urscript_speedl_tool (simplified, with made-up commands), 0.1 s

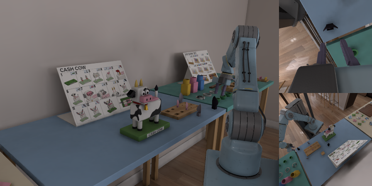R 491 365 1327, -19 97 -12, -55 0 83, 36. Base. Camera 461, 0 27 96, 100 -2 0

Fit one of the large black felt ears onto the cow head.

speedl(in_tool([0.011, 0.026, 0.116, 0.00, 0.00, 0.00]), a=5)
rq_move(129)
set_base([0.000, 0.000, 0.00])
